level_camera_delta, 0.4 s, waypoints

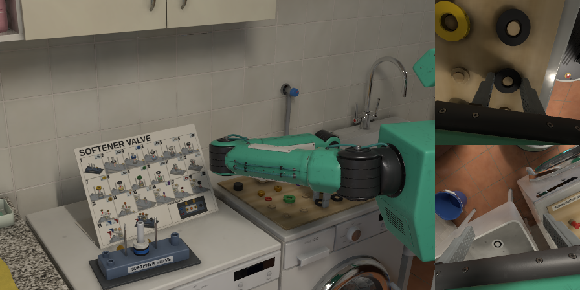R 820 653 1759, 0 100 0, -97 0 -26, 110. L 364 842 1651, 0 100 0, 47 0 -88, 41. Base. Camera 869, 1 37 93, 100 -2 0

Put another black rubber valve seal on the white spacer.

R500500500500500500500 L495480495502500501487 B500500500
